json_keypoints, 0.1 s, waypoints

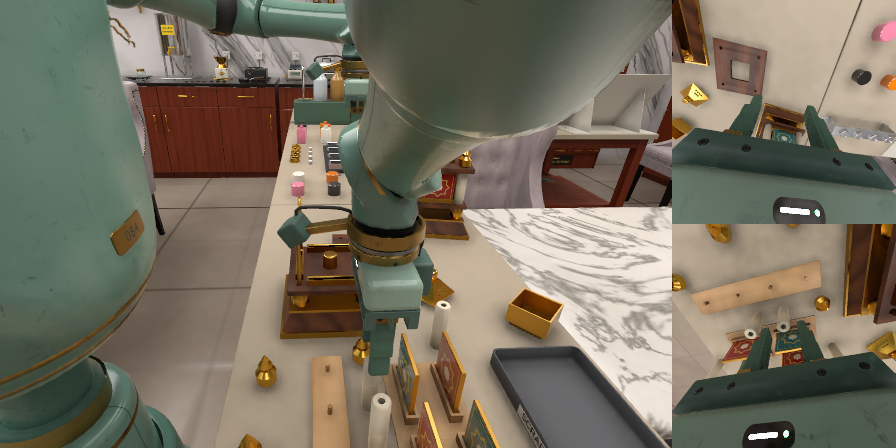R 392 -44 92, 0 0 -100, 0 100 0, 36. L 419 418 201, 0 0 -100, 7 100 0, 59. Base. Camera 325 -337 386, 7 89 -44, 100 -7 2
{"right": {"points": [392.0, -43.6, 212.0, 391.8, -71.7, 92.0, 391.8, -15.6, 92.0]}, "left": {"points": [418.3, 418.0, 321.1, 421.2, 457.6, 201.2, 415.8, 378.8, 201.0]}, "base": [0.0, 0.0, 0.000]}

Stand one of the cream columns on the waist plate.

{"right": {"points": [391.9, -43.7, 202.0, 391.8, -71.7, 82.0, 391.8, -15.6, 82.0]}, "left": {"points": [418.3, 417.5, 320.7, 421.1, 457.4, 200.9, 415.7, 378.6, 200.5]}}
